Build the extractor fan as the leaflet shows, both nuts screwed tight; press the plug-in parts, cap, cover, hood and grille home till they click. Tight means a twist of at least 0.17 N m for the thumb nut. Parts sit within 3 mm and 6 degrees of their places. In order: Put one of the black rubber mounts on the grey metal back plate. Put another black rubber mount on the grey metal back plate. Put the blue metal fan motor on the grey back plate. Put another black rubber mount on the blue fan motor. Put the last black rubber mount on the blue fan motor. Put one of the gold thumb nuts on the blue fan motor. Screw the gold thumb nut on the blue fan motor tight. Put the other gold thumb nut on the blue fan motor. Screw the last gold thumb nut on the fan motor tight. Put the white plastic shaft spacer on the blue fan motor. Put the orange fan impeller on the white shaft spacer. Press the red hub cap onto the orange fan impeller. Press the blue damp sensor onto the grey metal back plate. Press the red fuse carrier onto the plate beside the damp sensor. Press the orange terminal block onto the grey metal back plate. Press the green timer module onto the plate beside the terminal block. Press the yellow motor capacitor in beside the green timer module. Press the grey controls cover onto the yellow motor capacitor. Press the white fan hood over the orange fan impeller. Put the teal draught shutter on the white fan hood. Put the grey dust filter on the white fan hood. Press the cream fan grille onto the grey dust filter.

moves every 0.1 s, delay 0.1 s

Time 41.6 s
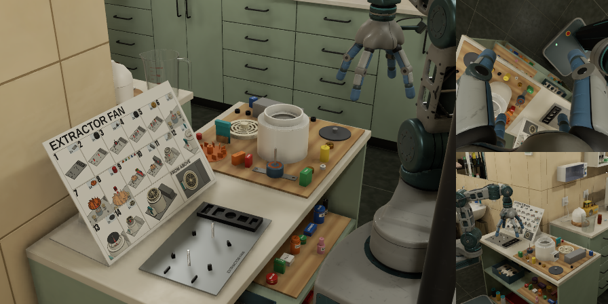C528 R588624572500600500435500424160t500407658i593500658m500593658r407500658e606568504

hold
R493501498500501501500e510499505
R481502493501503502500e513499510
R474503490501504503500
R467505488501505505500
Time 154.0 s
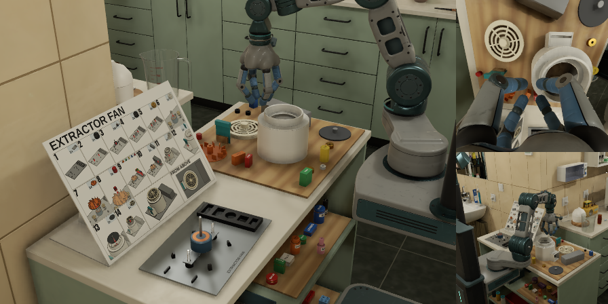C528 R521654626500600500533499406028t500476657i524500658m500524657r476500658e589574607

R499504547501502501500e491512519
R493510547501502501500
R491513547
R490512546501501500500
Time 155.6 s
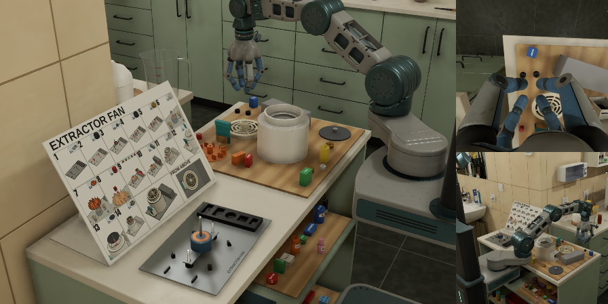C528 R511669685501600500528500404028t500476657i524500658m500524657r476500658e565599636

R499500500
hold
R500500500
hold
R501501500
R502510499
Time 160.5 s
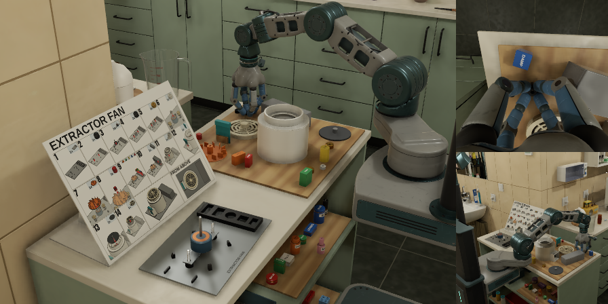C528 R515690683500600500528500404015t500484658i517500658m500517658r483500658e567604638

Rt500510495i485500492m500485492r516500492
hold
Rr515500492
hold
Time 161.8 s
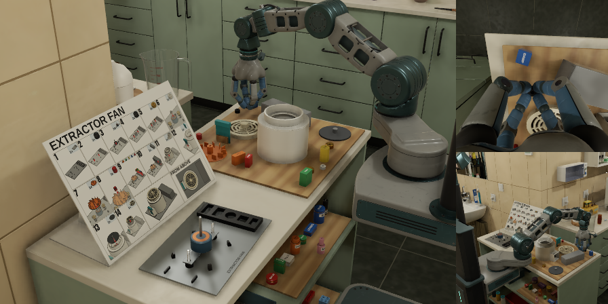C528 R515684683500600500528500404012t500485657i516500657m500516657r485500657e567602637

R503471493
R503471491
R505475479
R507478465
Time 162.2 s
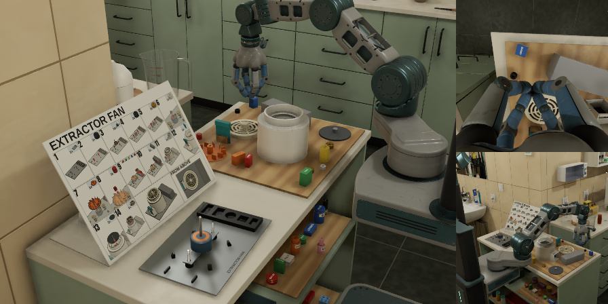C528 R516672680500600501528501404012t500485657i516500657m500516657r485500657e570596634

R509479458
R510480457
R509480458
R509479457
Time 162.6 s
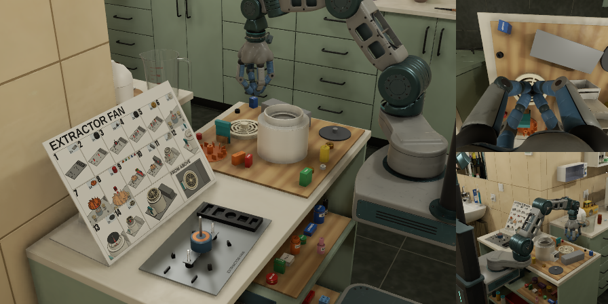C528 R520663662500600501528501404012t500485657i516500657m500516657r485500657e578585624

R509480457
R507481457
R502488456
R498495454e509495484
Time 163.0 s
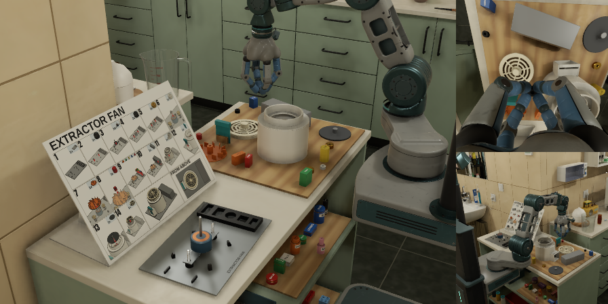C528 R523655644500600501528501404012t500485657i516500657m500516657r485500657e587576614

R496498454
R496498455
R495499455
R496499455
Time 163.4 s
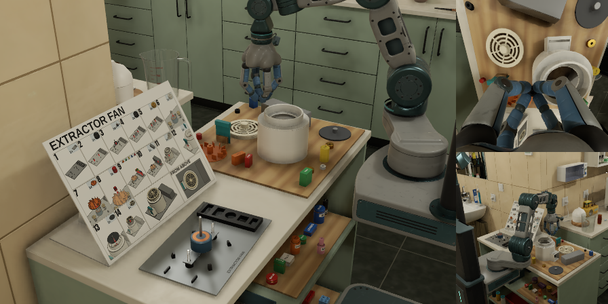C528 R522654624500600501528501404012t500485657i516500657m500516657r485500657e590574607

R496499455
R496499455
R496499455
R497499455
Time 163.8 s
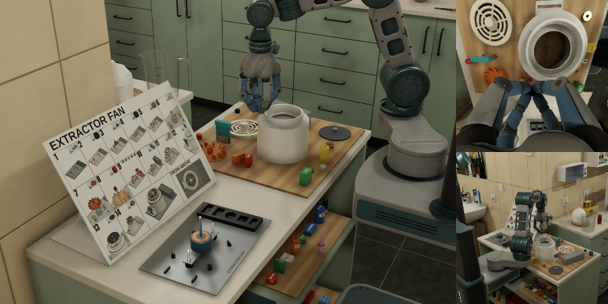C528 R520654605500600501528501404012t500485657i516500657m500516657r485500657e590572601

R496499455
R495499454
R492501455
R488503455499499500500
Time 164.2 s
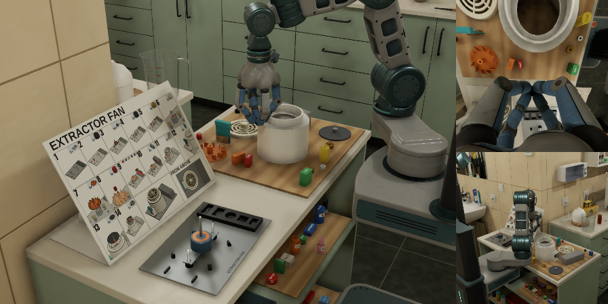C528 R518653585500600501528501404012t500485657i516500657m500516657r485500657e588571596

R486504456
R486504456
R485504457499499500500e479509484
R485505457
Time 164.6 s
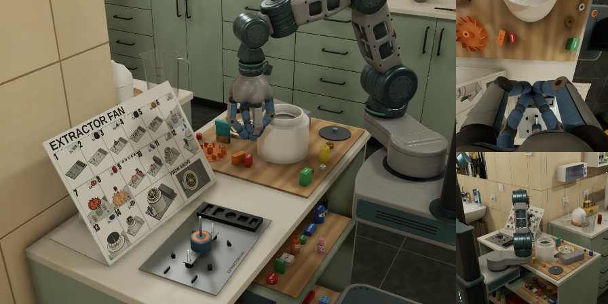C528 R512655566501600500529500404012t500485657i516500657m500516657r485500657e579573590

R486505458500499500500
R486504458
R486504458
R486504458
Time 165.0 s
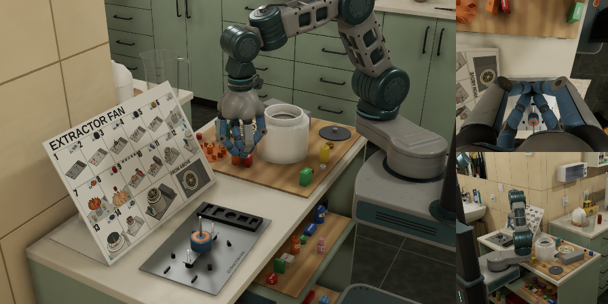C528 R506657547501600500530500405012t500485657i516500657m500516657r485500657e569576581

R487505457499499501500
R487505457
R487504457500499500500
R486504457500499500500e478515472
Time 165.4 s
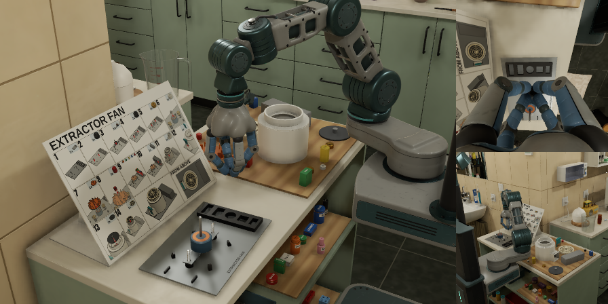C528 R500659529501600500531500405012t500485657i516500657m500516657r485500657e559580570

R482506458
R477506459
R474506458
R474506457t500508496r516500491
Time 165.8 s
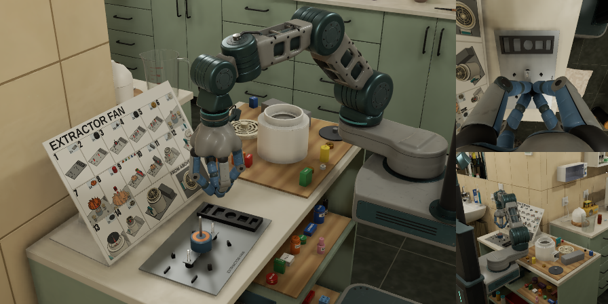C528 R491661511501600500532500405012t500485657i516500657m500516657r485500657e548587557

R475506458
R476507461
R482509472
R489510484
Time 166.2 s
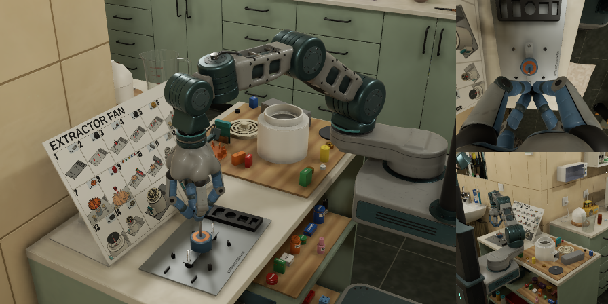C528 R481664493501600500532500405012t500485657i516500657m500516657r485500657e536595541

R492511491
R493512492
R496513495
R499514499e499508500
